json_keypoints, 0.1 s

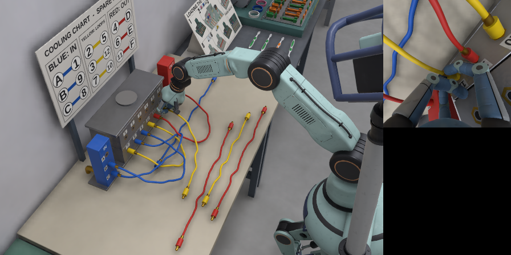R 679 -107 908, 36 2 -93, 93 7 36, 17, tips 0 29 102, 10 -3 130, -10 -4 130. Base. Camera 89 896 2014, 30 -63 -72, -91 -42 -1
{"arm": {"points": [636.0, -109.9, 1020.0, 661.8, -108.4, 901.3, 696.5, -105.8, 914.8], "thumb": [0.0, 28.6, 102.1], "index": [10.0, -3.3, 129.6], "middle": [-9.9, -4.5, 130.0]}, "base": [0.0, 0.0, 0.000]}

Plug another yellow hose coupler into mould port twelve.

{"arm": {"points": [638.5, -109.7, 1018.8, 671.1, -107.6, 902.8, 691.9, -106.0, 910.8], "thumb": [0.0, 28.6, 102.3], "index": [-3.8, -0.4, 122.7], "middle": [3.7, -0.7, 123.6]}, "base": [-0.1, 0.0, 0.000]}
